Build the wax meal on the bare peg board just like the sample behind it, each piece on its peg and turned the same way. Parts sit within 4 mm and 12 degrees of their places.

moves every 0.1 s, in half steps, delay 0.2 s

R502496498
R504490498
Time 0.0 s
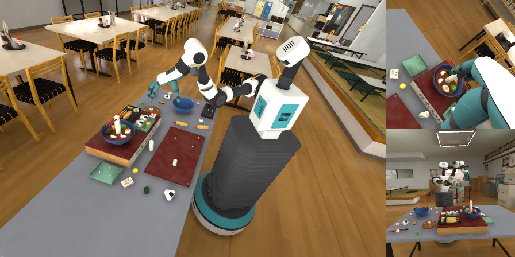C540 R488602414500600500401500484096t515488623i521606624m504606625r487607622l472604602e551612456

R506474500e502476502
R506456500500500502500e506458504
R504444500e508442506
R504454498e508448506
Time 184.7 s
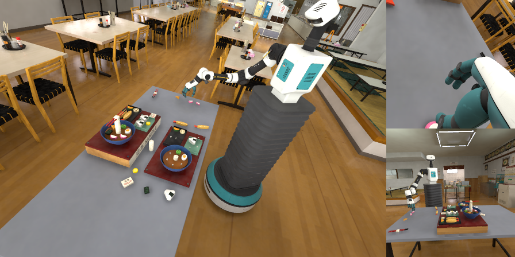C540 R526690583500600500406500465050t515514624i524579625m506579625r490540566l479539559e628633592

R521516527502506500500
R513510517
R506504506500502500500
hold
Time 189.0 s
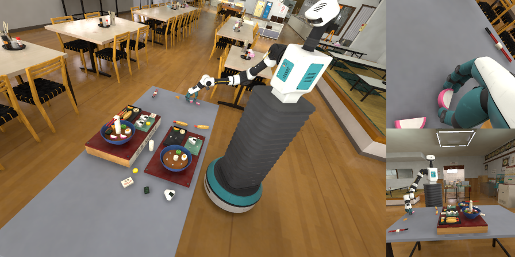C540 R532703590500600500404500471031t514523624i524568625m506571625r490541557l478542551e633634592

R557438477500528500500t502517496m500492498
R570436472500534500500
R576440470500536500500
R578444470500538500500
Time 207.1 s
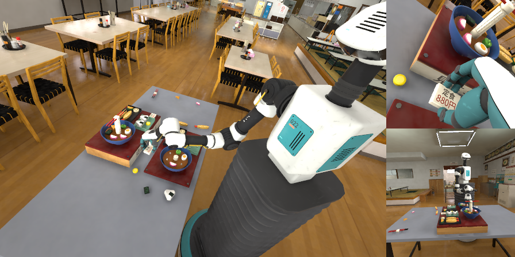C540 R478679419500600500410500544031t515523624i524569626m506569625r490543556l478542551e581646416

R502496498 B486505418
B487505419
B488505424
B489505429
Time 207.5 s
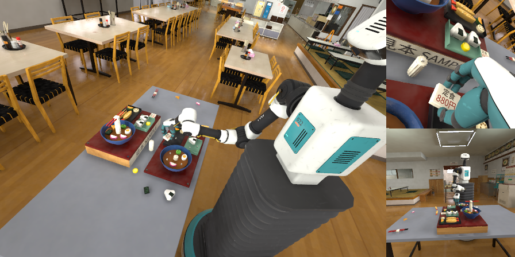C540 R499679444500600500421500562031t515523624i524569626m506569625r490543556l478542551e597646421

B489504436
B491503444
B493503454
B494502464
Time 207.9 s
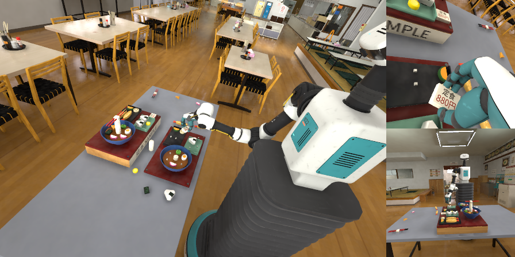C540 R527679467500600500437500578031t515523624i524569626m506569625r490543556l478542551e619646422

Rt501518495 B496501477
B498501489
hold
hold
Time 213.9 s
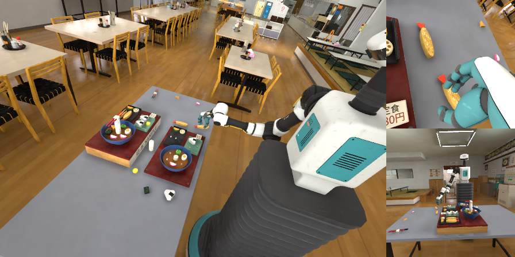C540 R552692494500600500453500588027t515527624i523568625m506571625r490541565l479539559e634641434

R512506537500540500500
R509504526500530500500
R505502518500522500500
R504500508502514500500
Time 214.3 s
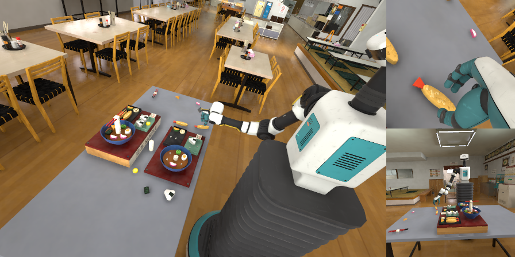C540 R555693503500600500482500598034t515522624i523571625m506571626r490540566l479539560e628640435

hold
hold
hold
R500506498
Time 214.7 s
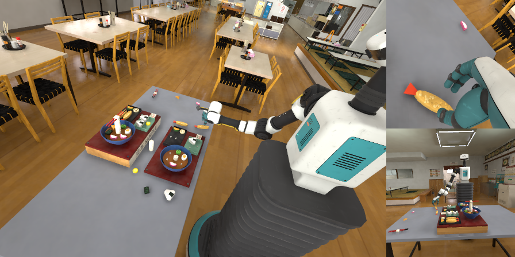C540 R556694506500600501494499600034t515522624i523571625m506571626r490540566l479539560e625640436

R500516498
R500530498498500498500
R500536500
R502536498
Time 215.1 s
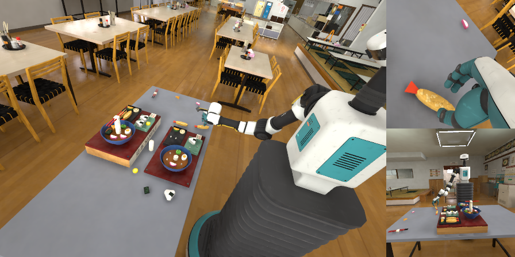C540 R556698506500600500494500600034t515522624i523571625m506571626r490540566l479539560e624640435

R502532498
R500520498
R500512498
hold
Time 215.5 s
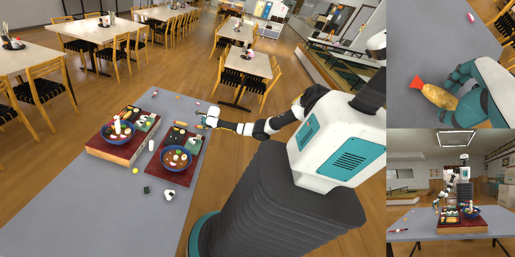C540 R556704506501600500494500600034t515522624i523571625m506571626r490540566l479539560e622640434

hold
hold
Rt500506500i500496500m500494500
hold
Rt500506500m500494499
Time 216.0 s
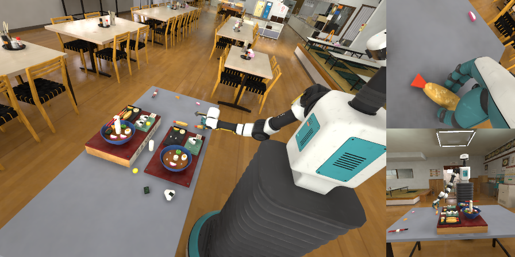C540 R556705506501600500494500600032t515523625i523571625m506570626r490540566l479539560e621640433

Rt500505500i500496500m500494499
Rt499500500m500499500
Rt500499500i500496500
Rt500504499i500499500m500498499
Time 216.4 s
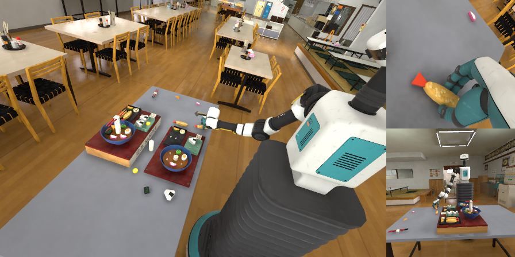C540 R556705506501600500494500600023t515528625i523567625m506565626r490540566l479539560e621640433

Rt501513497i500497499m500494498r500500498l500500498
Rt502520494i499495498m500491496r500500497l501500497
Rt502520493i499492497m500490496
Rt501519494r500500497l501501497
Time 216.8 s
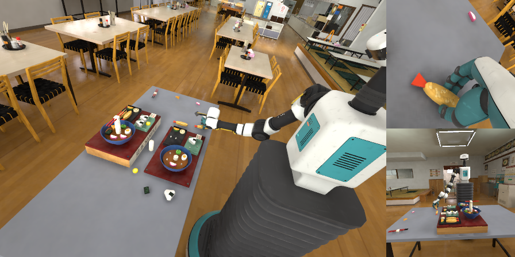C540 R556705506501600500494500600021t515529624i524566625m506565625r490540565l479539559e621640433

R500494498m499490496r500500497
R498484496500498500500t501518495i499491498l500500498
R494472494500494500500r500500497l500500498
R481460483500486500500
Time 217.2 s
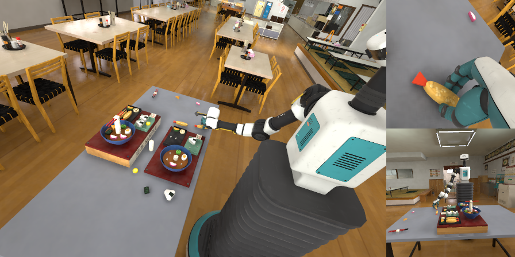C540 R556705506501600500493500600020t516530624i523566625m506565625r490540561l479540555e621640433

R464454470500476502500r500501497l500501498
R442454453500464502500
R429456444500454502500
R419460438500446500500r499501498l500501498
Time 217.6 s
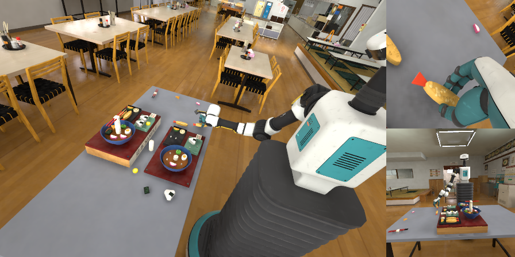C540 R551698502500600500481500598020t516530624i523566625m506565625r490541558l479540553e622640433

R417468436500444500500
R413472433498444502500
R413476433498444502500r500502499
R415480433498444502500
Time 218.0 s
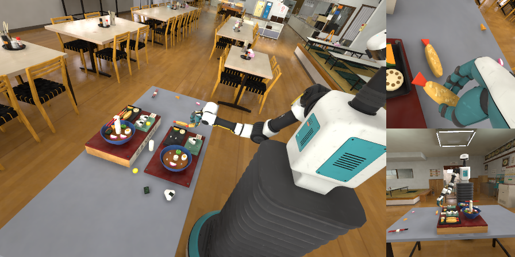C540 R534691490500600500447500585020t516530624i523566625m506565625r490542556l478541551e618642429

R415484431498442502500
R415488433498442502500
R415492433500442502500
R421500440500448502500
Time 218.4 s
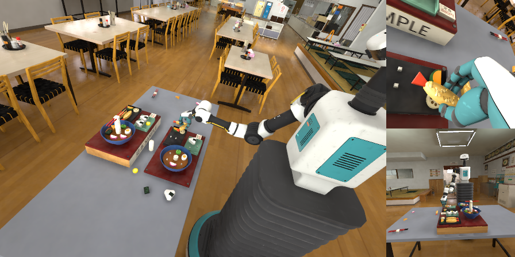C540 R515688475499600498416501554020t516530624i523566625m506565625r490543556l478541551e605640424

R433508446498456502500
R456518464498470500500
R475526477500482500500
R491524487500492502500
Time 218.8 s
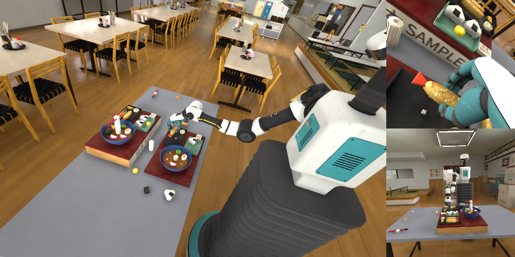C540 R501690465500600497403501526020t516530624i523566625m506565625r490543556l478541551e593634422

R498516494500496502500
hold
R502500500
hold
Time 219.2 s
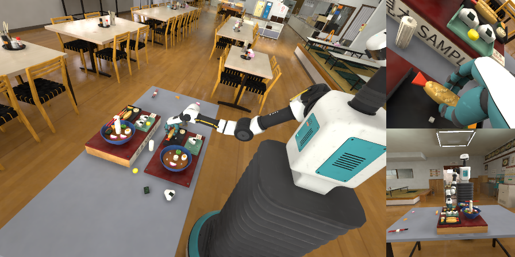C540 R499694464500600497402500521020t516530624i523566625m506565625r490543556l478541551e591633421

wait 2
R502498496
R502504498
R502508498500498500500
R502508498
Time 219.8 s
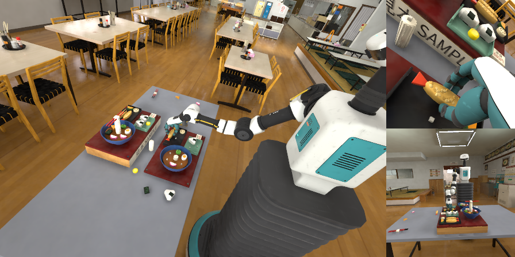C540 R499695464499600497402500522020t516530624i523566625m506565625r490543556l478541551e591633421

R502508498
R502508498
R500508498
R500508498
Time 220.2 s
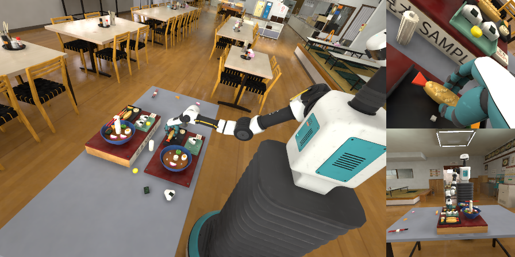C540 R500697464500600497402500521020t516530624i523566625m506565625r490543556l478541551e591633422

R500506496
hold
R502500498
R502500498
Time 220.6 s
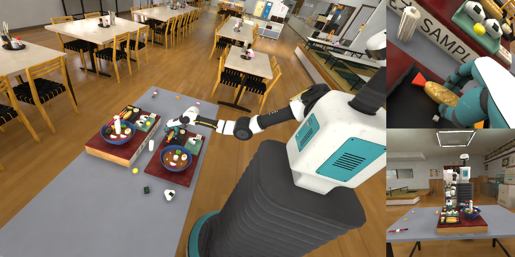C540 R499699464499600497402500521020t516529624i523565625m506564625r490543556l478541551e590632422

hold
Rt500516495i499493498m500493498
R502498498t500507498i500497499m500497499
R502494498t500499500i500501500m500501500
R502490498t500497500i500503500m500503500
R500486498t500496500i500505500m500505500
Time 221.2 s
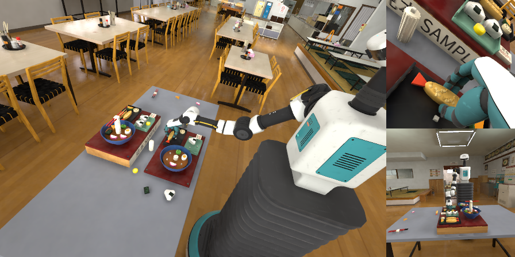C540 R499699464500600497402500521022t516528624i524566625m506565625r490543556l478541551e590632422

R500474498
R502460498t500497500i500501500m500502500r500499502l500499501
R502466498502502500500m500501500r500496503l501497503
R502482498i500499500r500499505l501498505
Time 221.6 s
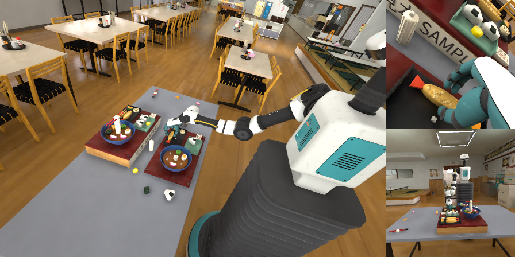C540 R499696464500600497402500521030t515525625i524570625m506570625r490543556l478541551e590633422

R502496496500500500500r500499504
Ri500501500r500501505
Rr500499505l500501503
R502492500l500500504
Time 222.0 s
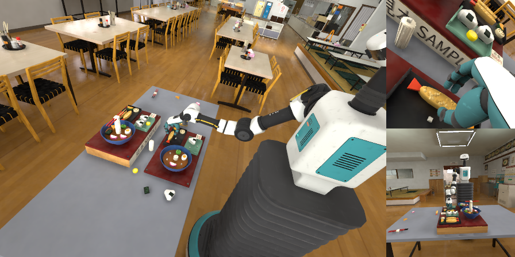C540 R499693464499600497402500521031t515524625i524569625m506570625r490541561l479539556e592634421

R504480500500502500500r500500502l500500502
R514466505500510500500r500500501l500500501
R533460514500522500500l500500501
R557458527500534500500
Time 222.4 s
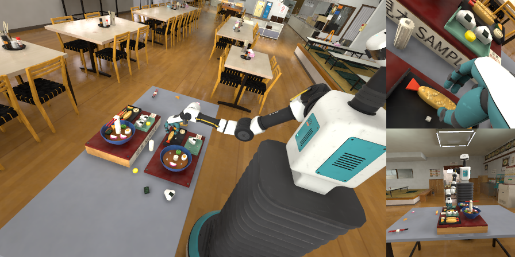C540 R500691464499600497402500522031t515524625i524570625m506570625r490540565l478539559e592634422

R580464540500548500500
R596468549502560500500
R603476551502566498500
R603478551500566498500t500498500i500502500m500502500
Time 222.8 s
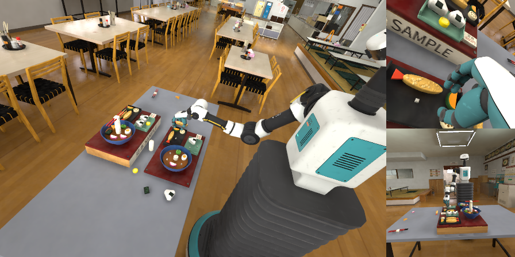C540 R512684471498600498412500547031t515524625i524570625m506570625r490540566l478539560e602639422

R603484553500568498500
R603486551500568498500m500502500
R603490551502568498500
R605490554502566498500
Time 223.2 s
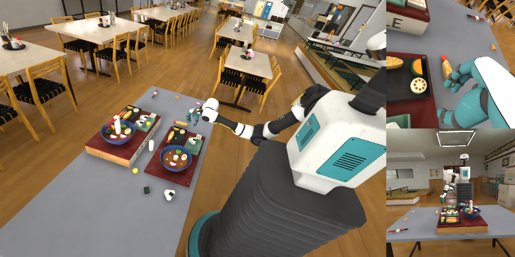C540 R533681481498600499442500582035t515522625i524572625m506572625r490540566l478539560e618643425

R605492554500566498500
R603494553500566498500
R603496553500568496500
R603496553500568496500
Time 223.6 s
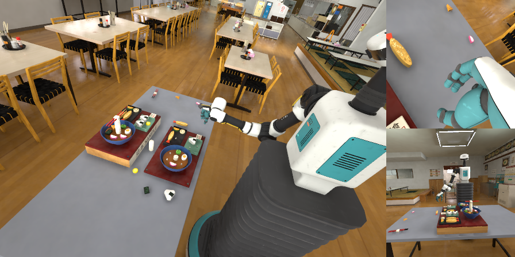C540 R554679492498600500484500599035t515522624i524572625m506572625r490540566l478539560e630642432

R603496553500568498500
R605496554500568498500
R605496554498568498500
R601496551498566498500
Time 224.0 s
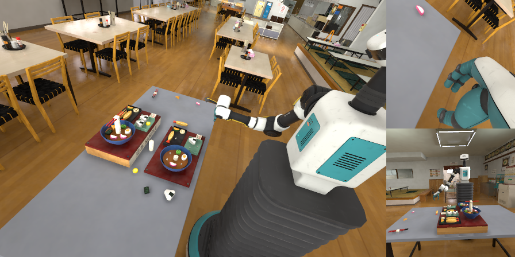C540 R574679503498600501531500595035t515522624i524572625m506572625r490540566l478539560e639637441

R599498551498564498500
R592498545500558498500
R578498538500550498500
R563498529500540498500
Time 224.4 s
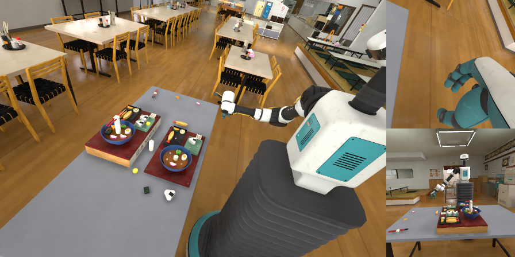C540 R597679515499600500572501569035t515522624i524572625m506572625r490540566l478539560e648625455

R545496522500530498500
R529498514500520498500
R514498505500510500500
R504496500500504500500
